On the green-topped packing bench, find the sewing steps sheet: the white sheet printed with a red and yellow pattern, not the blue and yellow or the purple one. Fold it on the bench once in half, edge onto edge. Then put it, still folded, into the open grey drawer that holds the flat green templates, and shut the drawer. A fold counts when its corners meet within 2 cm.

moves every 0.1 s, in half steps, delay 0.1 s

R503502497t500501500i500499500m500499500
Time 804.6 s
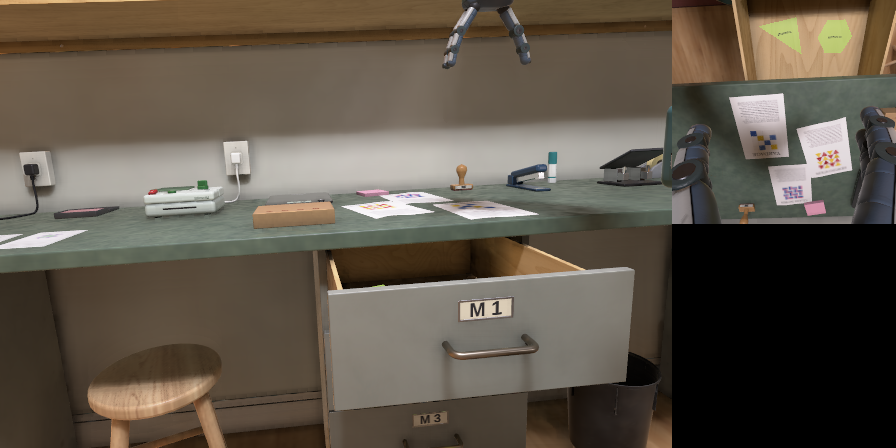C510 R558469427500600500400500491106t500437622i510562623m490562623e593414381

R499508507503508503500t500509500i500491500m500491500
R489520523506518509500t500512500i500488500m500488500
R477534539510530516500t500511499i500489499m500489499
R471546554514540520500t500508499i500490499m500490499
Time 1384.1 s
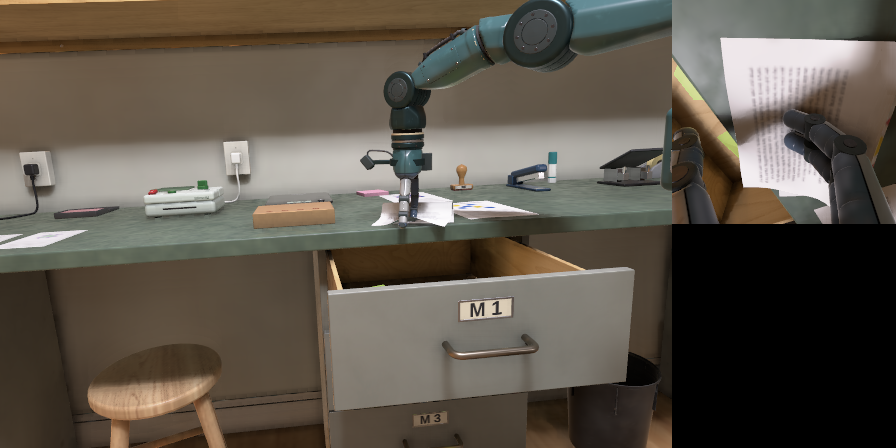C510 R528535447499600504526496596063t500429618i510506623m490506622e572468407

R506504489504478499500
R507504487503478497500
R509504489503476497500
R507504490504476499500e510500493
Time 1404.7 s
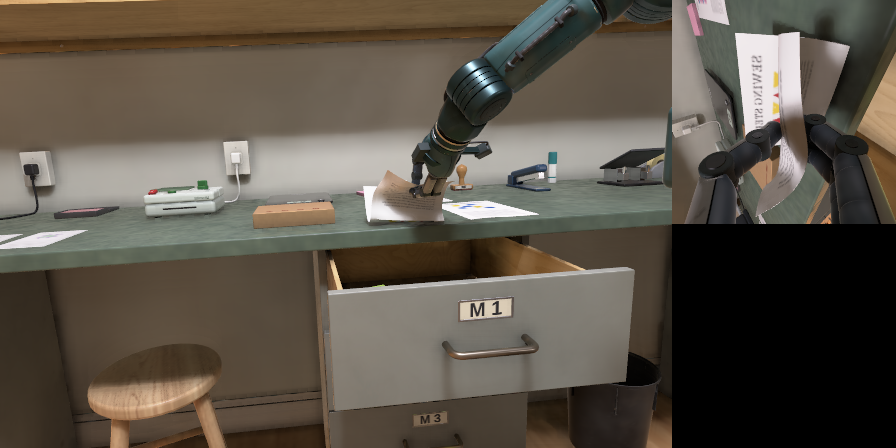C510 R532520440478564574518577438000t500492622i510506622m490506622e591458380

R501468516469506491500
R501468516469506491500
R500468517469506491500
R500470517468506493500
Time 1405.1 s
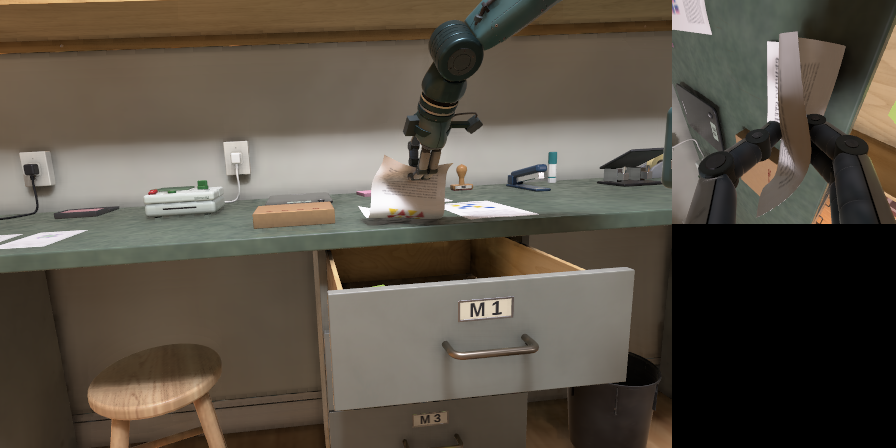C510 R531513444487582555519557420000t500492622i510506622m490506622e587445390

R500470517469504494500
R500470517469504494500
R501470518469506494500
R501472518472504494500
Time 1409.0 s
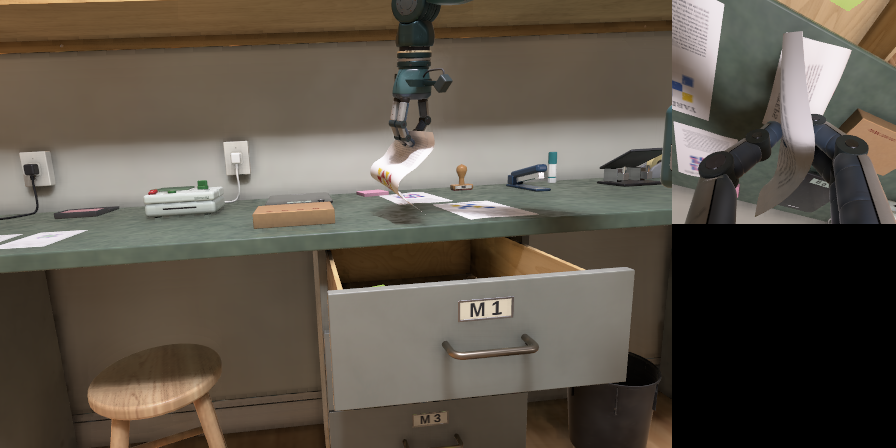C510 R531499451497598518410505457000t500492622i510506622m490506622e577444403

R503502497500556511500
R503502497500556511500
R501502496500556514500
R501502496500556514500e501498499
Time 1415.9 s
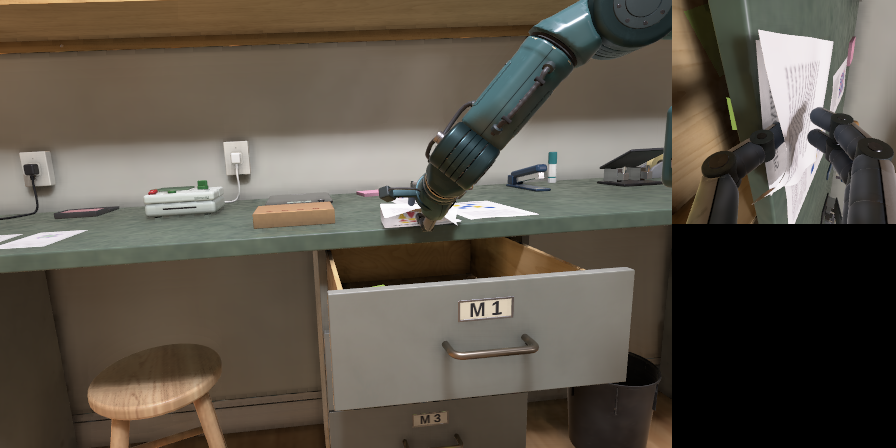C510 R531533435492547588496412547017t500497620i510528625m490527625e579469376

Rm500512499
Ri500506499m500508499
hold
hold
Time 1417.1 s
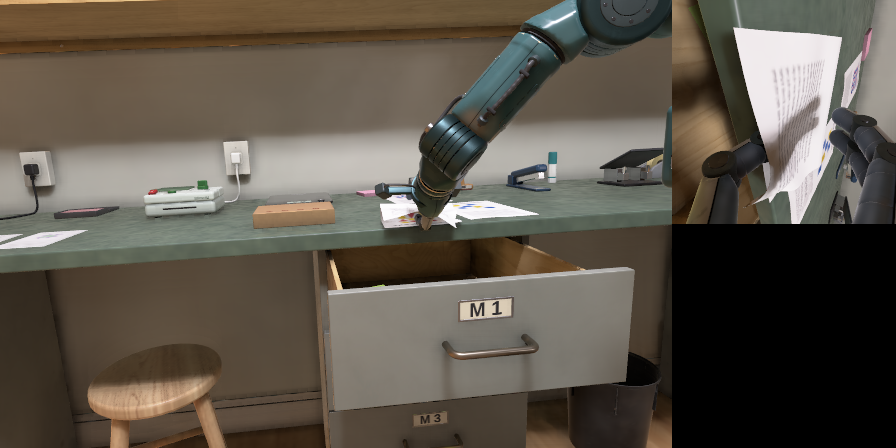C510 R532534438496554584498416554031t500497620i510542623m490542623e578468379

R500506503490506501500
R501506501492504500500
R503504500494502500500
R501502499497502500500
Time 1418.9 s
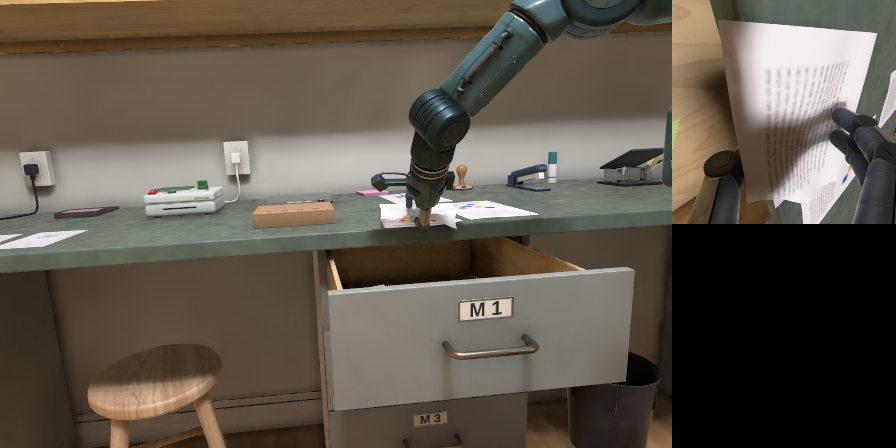C510 R532536439499577563499437577029t500499619i510542623m490542623e577460387

R503500500480498500500
R503502500483498500500
R501502501489500500500
R501502499494500500500
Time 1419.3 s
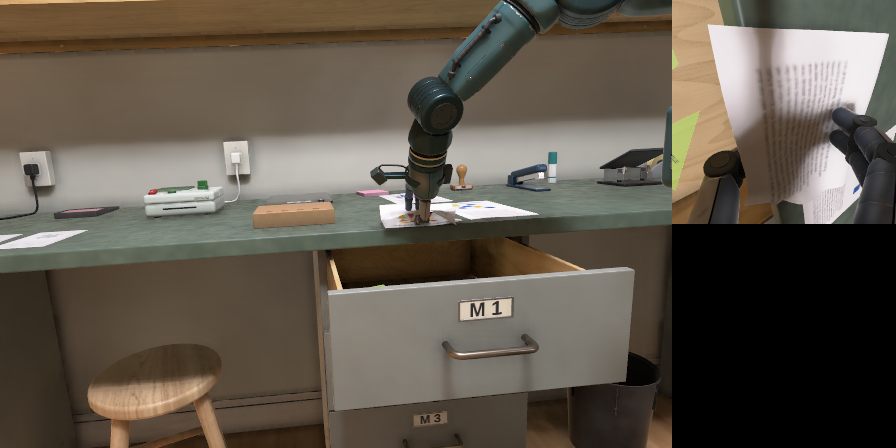C510 R531536439498585553498447585028t500499619i510542623m490542623e577457390

R501502499497500500500
hold
hold
hold
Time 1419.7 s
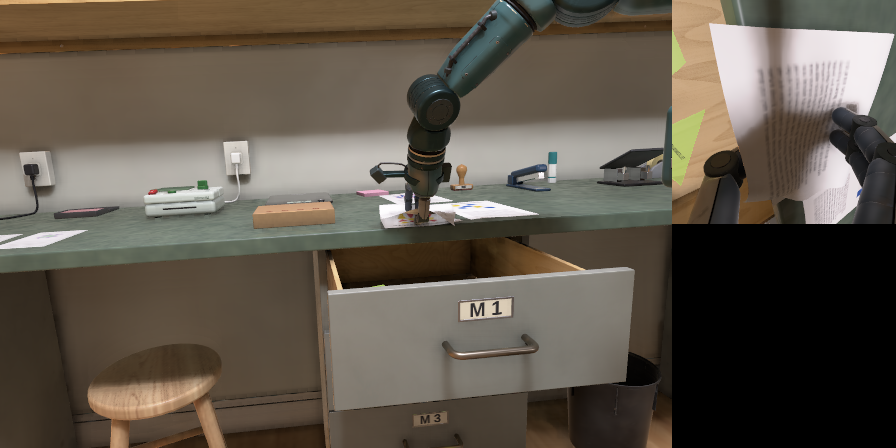C510 R531536439499587550498450587028t500500619i510542623m490542623e576456391

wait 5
R503502500494500500500
R504502501487500499500
R503502503484500499500
R501502501483500500500
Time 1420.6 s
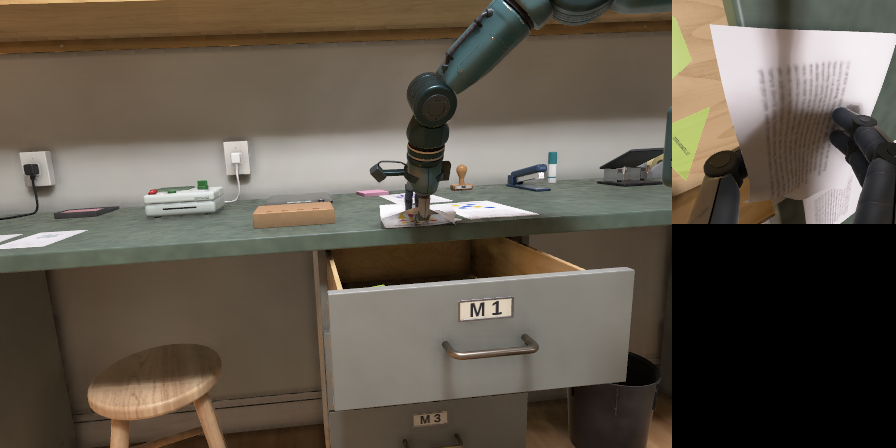C510 R532536439499590544498456590028t500500619i510542623m490542623e576455392

R501502499487500501500
R501502499492500500500
hold
hold
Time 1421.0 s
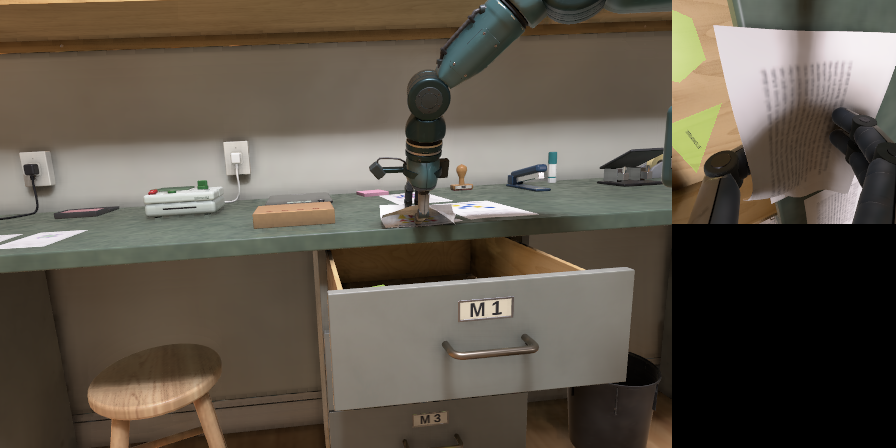C510 R531536439499593536498464593028t500500618i510542623m490542623e576454395

hold
Ri500511500m500511500
hold
Ri500511500m500511500
hold
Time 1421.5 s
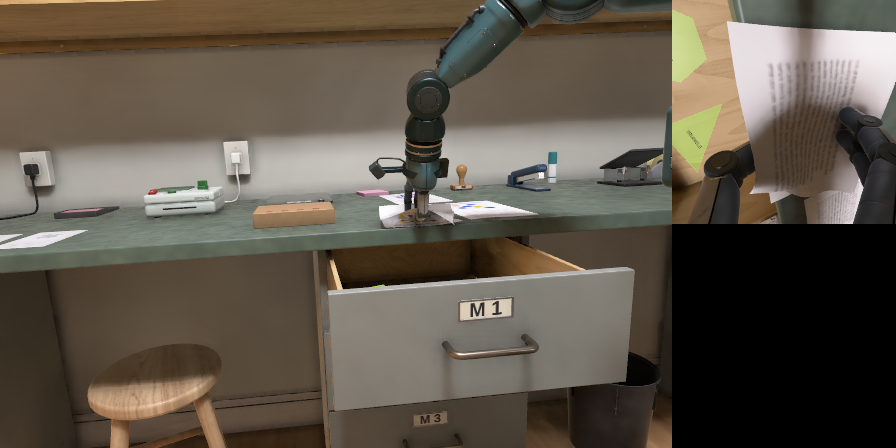C510 R531536439499593536498464593035t500500618i510549624m490549624e576454395

hold
hold
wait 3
R501502501492500500500
R503502503483500500500
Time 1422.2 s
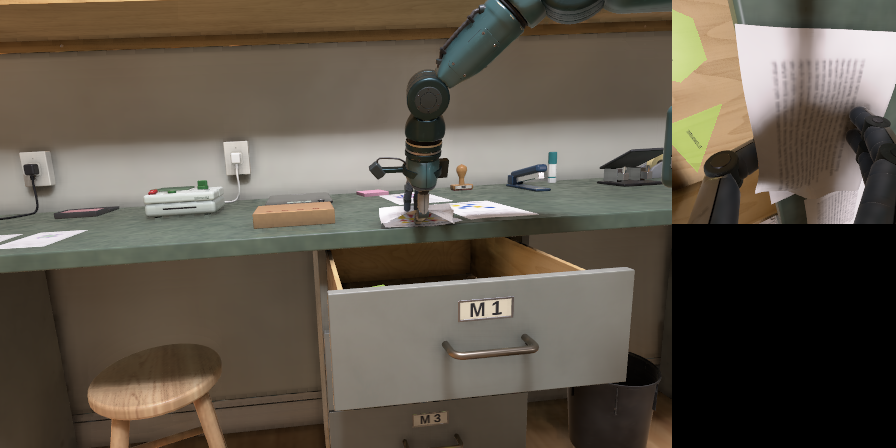C510 R531536439499594535498465594040t500500618i510555624m490555624e575454396

R501502501483500500500
R503504500487500499500
hold
hold
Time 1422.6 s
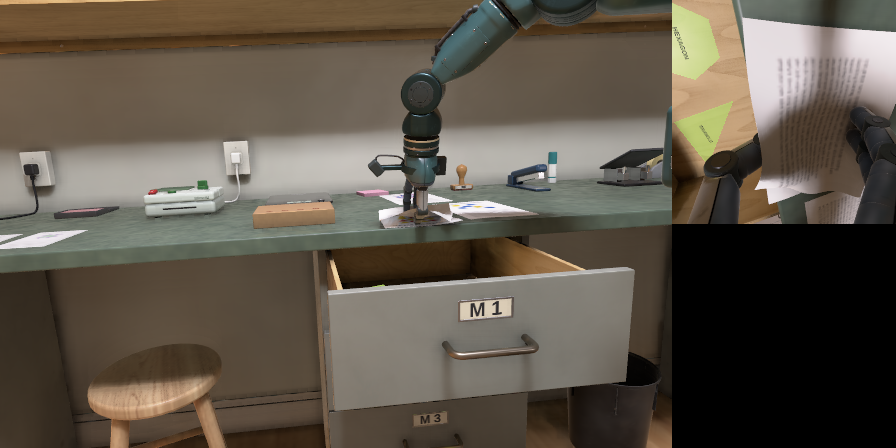C510 R531536440499597525498475597040t500500618i510555624m490555624e575454399

hold
hold
Ri500504500m500504500
Ri500506500m500506500
Ri500506500m500506500
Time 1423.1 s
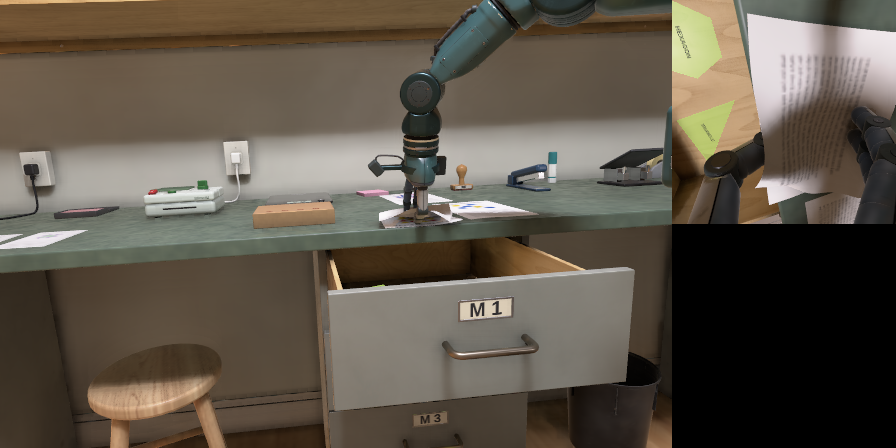C510 R531536440500597525498475597043t500500618i510557624m490557624e575454399

Ri500507499m500506499
Rm500505499
Ri500503499
Rm500502499
R503502500
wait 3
R503504500493504501500
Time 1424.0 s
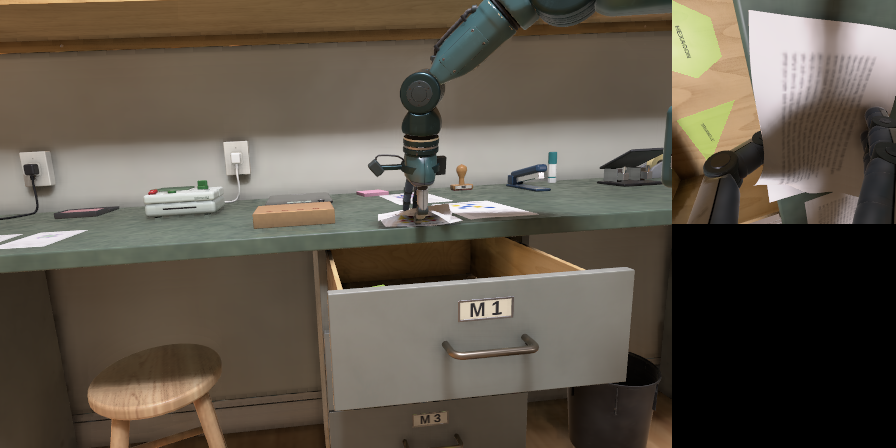C510 R531536440500597525498475597051t500500618i510565622m490565622e575454399

R503504500487508501500
R501504501486508500500
R501504501484506499500
R503504500486506500500
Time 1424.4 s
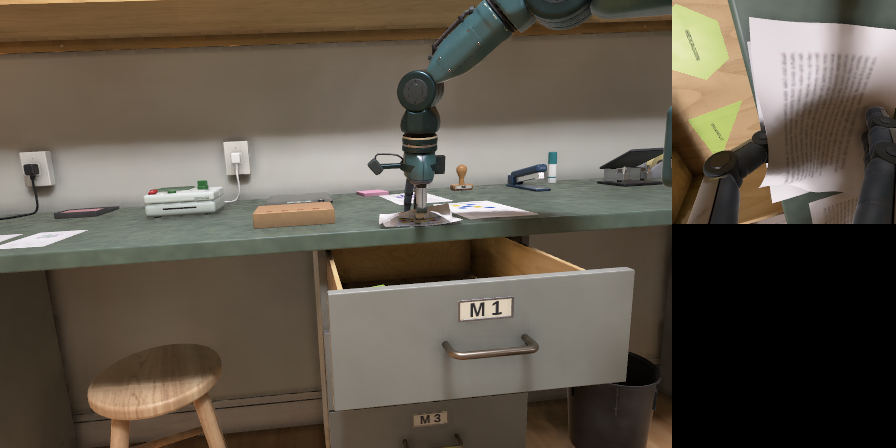C510 R531536440500599516503484599052t500500618i510565622m490566622e574456402

R501504499492504500500
hold
hold
R503504497500500500500
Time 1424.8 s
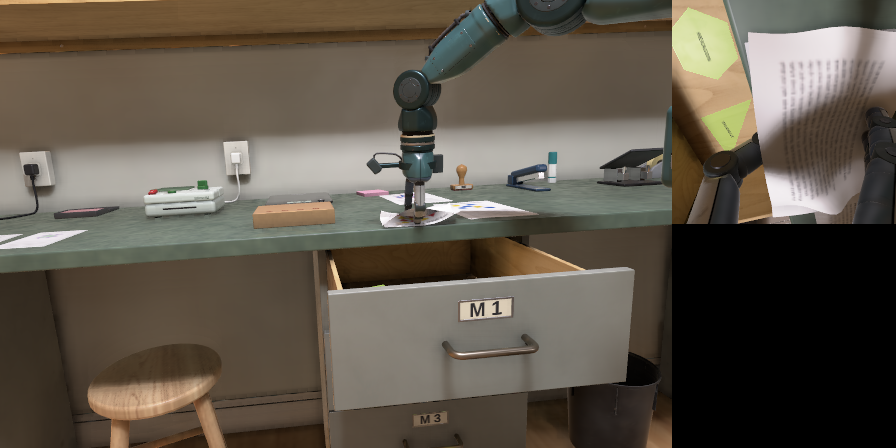C510 R531536440500599510505490599052t500500618i510565622m490566622e573456403

Ri500496501m500494502
hold
Ri500496501m500495501
Ri500497500
hold
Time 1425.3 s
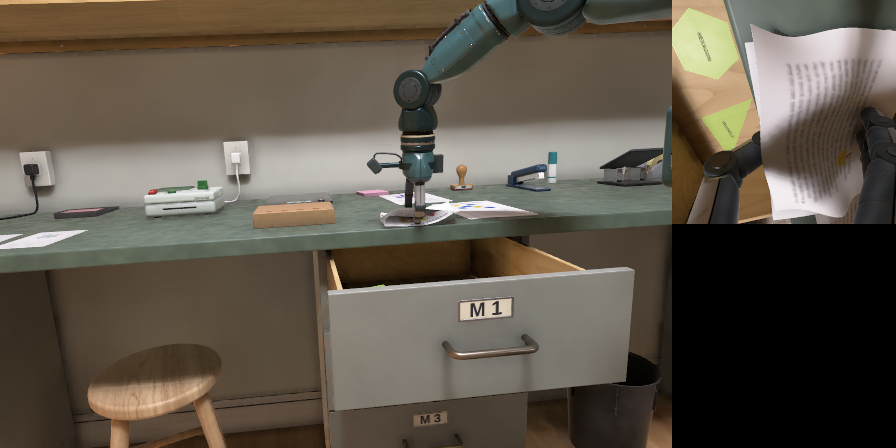C510 R531536440500599510505490599047t500500618i510561623m490561623e574456403

hold
hold
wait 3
R503504500496502499500
R503504500492504497500
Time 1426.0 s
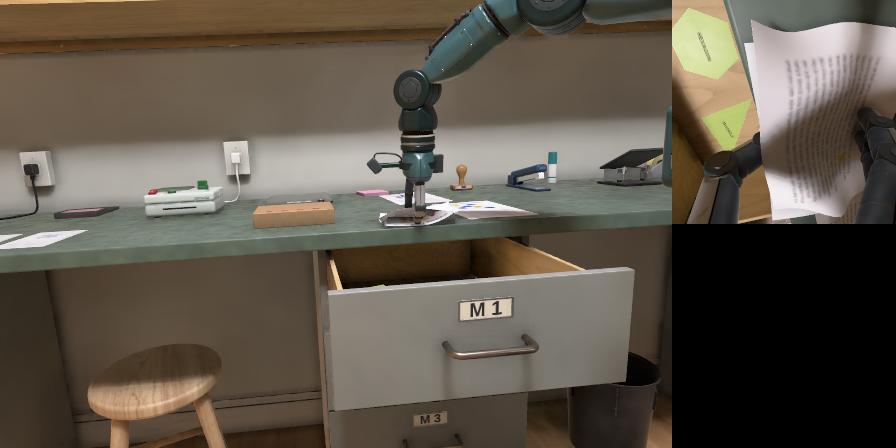C510 R531536440500599510505490599046t500500618i510560623m490561623e574456403

R501506499492502497500
R503506497494502497500
R504506499496502499500
hold
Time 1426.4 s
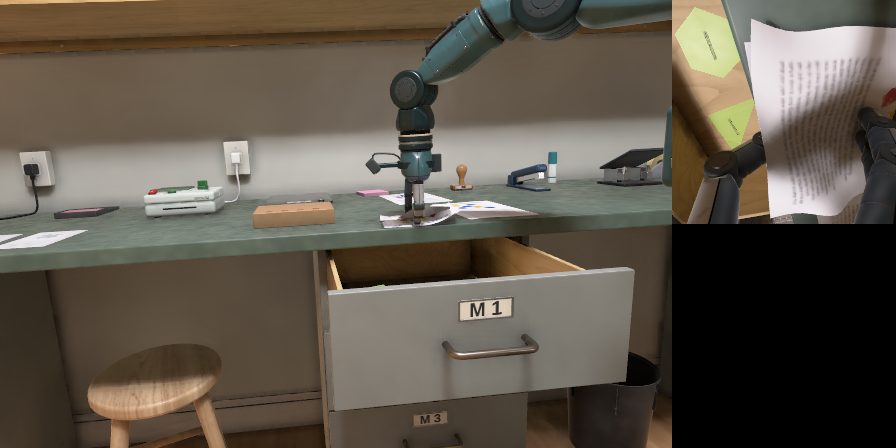C510 R531536440502600505507495600047t500500618i510560623m490561623e572458404

hold
hold
R503508497496500499500
R503508497492500500500
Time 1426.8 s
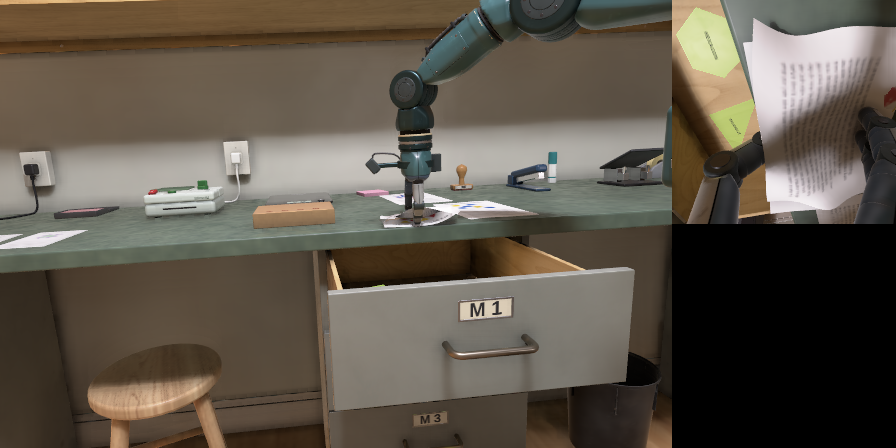C510 R531536440502600504507496600047t500499619i510560623m490561623e572458405

R504510499489500500500
R504512499487500499500
R504514499490500499500i500499501
R503516500490500499500
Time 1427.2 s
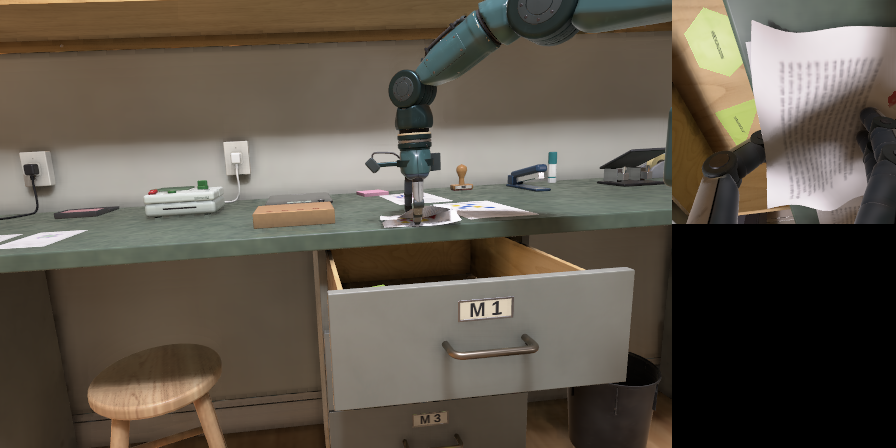C510 R531535440502600499507501600050t500497620i510562622m490562622e571460406

R504516499
hold
hold
hold
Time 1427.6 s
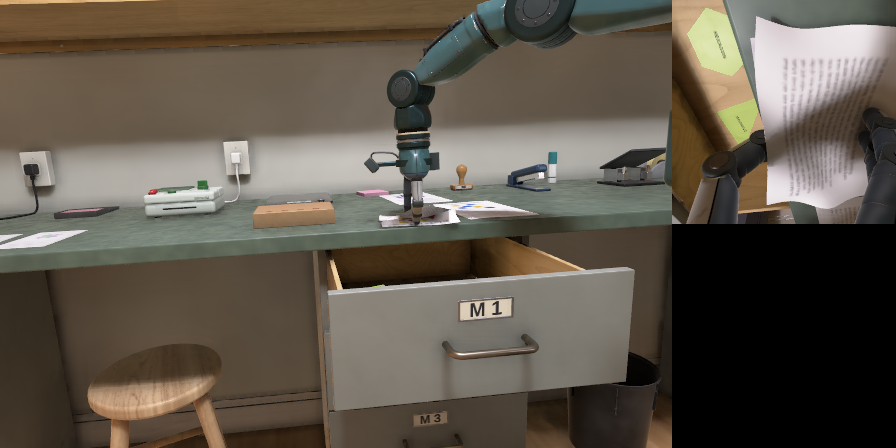C510 R531535440502600498507502600052t500497620i510563622m490563622e571460406

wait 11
R506516497497500500500
R506514497501498501500
R506512497504498501500
R506510497504498501500
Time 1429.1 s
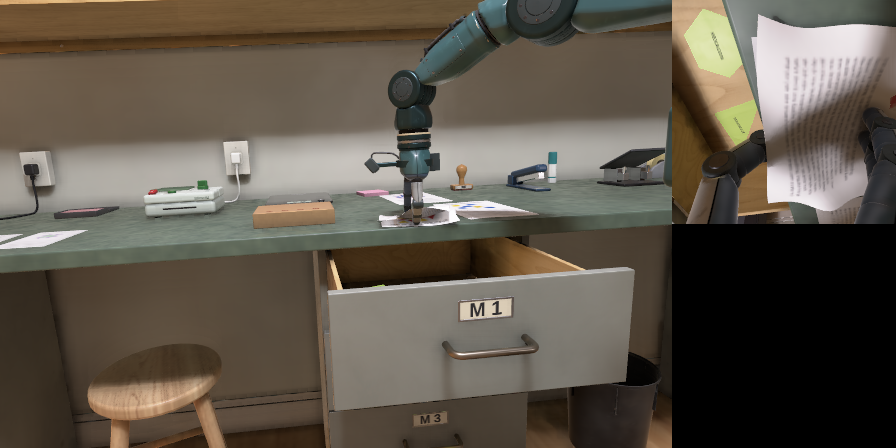C510 R531535440501600501507499600052t500498620i510563622m490563622e572459405

R506508497504498501500
R504508499504498501500
R504508499503500500500
R504506499
